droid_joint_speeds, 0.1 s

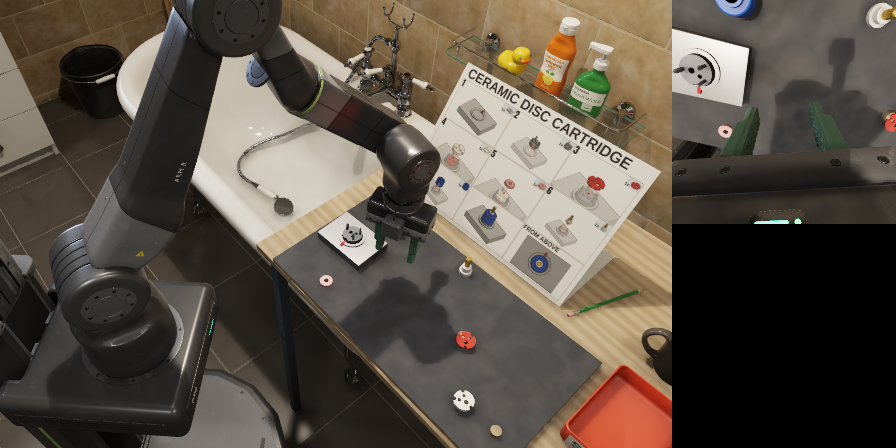R joints -32 41 91 1 48 -34, 498 198 104, -1 0 -100, 91 -41 -1, 52. Torso joints 491. Base. Camera 428 -449 903, -4 66 -75, 100 7 0

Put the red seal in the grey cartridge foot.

[0.36, 0.15, -0.25, -0.08, 0.14, -0.86, 0.53, 0.000, 0.000, 0.000, 0.00]
